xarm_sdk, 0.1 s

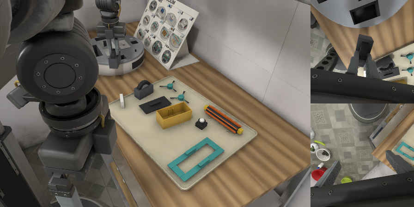R 348 -167 336, 0 0 -100, 0 100 0, 110. L 160 537 159, 0 -1 -100, 100 8 0, 16. Base. Camera 478 -370 668, -12 76 -64, 99 16 0
right.set_servo_cartesian([347.8, -166.9, 335.7, 179.9, 0.1, -180.0])
right.set_gripper_position(850)
left.set_servo_cartesian([159.6, 537.0, 159.0, 179.8, 0.7, 94.3])
left.set_gripper_position(126)
base.move(0.0, 0.0, 0.0)

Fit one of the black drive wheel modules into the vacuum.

right.set_servo_cartesian([348.5, -167.7, 335.4, 179.9, 0.1, -180.0])
left.set_servo_cartesian([134.0, 586.4, 160.0, 180.0, 0.2, 83.8])
left.set_gripper_position(2)
base.move(-0.1, 0.0, 0.0)
